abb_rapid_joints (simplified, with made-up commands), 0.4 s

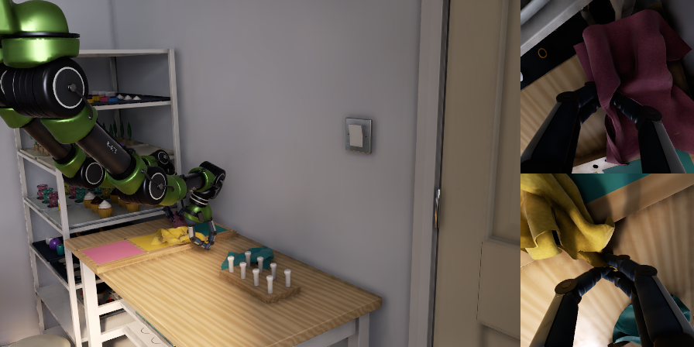R joints -28 41 48 22 -105 46, 610 89 801, 22 1 -97, 93 -29 21, 0, tips 0 -4 145, 12 4 147, -12 -1 145. L joints 23 35 57 -153 68 -66, 684 446 799, 0 17 -98, 82 -57 -10, 0, tips 0 6 145, 12 -3 146, -12 -3 146. Torso joints 600. Base. Camera -204 -1303 1383, 59 78 -21, 80 -60 -3
T_ROB_R: MoveAbsJ [-27.9,40.7,47.8,22.4,-105.2,46.0], v10, fine, tool0;
T_ROB_R: g_MoveTo 0.0;
T_ROB_R: Set_thumb [0.0,-3.5,144.5];
T_ROB_R: Set_index [11.5,4.1,147.1];
T_ROB_R: Set_middle [-11.5,-1.4,145.0];
T_ROB_L: MoveAbsJ [22.6,34.6,57.3,-153.4,68.1,-65.6], v10, fine, tool0;
T_ROB_L: g_MoveTo 0.0;
T_ROB_L: Set_thumb [0.0,6.4,144.8];
T_ROB_L: Set_index [11.5,-3.2,145.6];
T_ROB_L: Set_middle [-11.5,-3.5,146.2];
Set_torso [600.2];
Set_base [0.0,0.0,0.0];

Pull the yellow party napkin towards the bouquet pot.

T_ROB_R: MoveAbsJ [-27.6,40.1,48.9,22.3,-105.8,46.1], v20, fine, tool0;
T_ROB_R: Set_thumb [0.0,27.7,122.5];
T_ROB_R: Set_index [11.5,-24.1,130.3];
T_ROB_R: Set_middle [-11.5,-22.2,131.1];
T_ROB_L: MoveAbsJ [22.6,34.7,57.1,-153.5,68.0,-65.7], v10, fine, tool0;
T_ROB_L: Set_thumb [0.0,-25.3,123.0];
T_ROB_L: Set_index [11.5,20.6,131.7];
T_ROB_L: Set_middle [-11.5,21.4,131.3];
